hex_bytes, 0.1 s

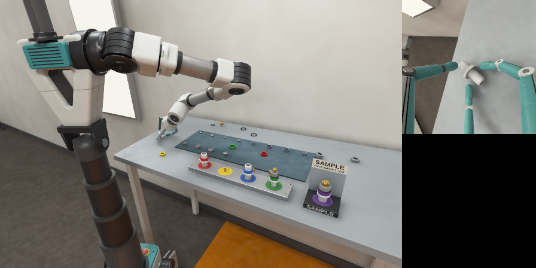R -268 532 1186, -46 62 63, 36 78 -51, 46, tips 0 -30 199, 25 15 199, -25 15 199. Base. Camera 561, -3 42 91, 100 8 0

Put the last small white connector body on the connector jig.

80380580A800800800BBC800800800800800800800800800800800800
